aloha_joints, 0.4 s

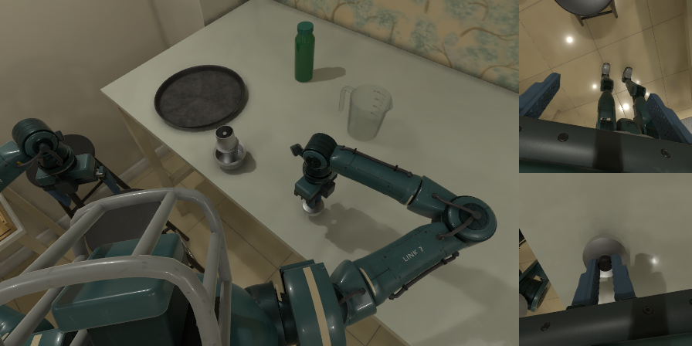R joints 114 78 -103 127 100 -95 16, 337 -316 64, 0 0 -100, 55 -83 0, 17. L joints 122 50 -98 103 -66 101 -126, 418 229 182, 0 0 -100, 0 -100 0, 110. Torso joints 507. Base. Camera -78 -147 812, 59 -5 -81, -19 -98 -8
[2.135, 0.877, -1.714, 1.801, -1.151, 1.771, -2.199, 1.00, 1.993, 1.363, -1.798, 2.221, 1.754, -1.666, 0.271, 0.15, 0.507, 0.000, 0.000, 0.000]

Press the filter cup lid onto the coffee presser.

[2.135, 0.877, -1.714, 1.801, -1.151, 1.771, -2.199, 1.00, 2.071, 1.075, -1.788, 1.987, 1.878, -1.683, 0.318, 0.07, 0.507, 0.000, 0.000, 0.000]
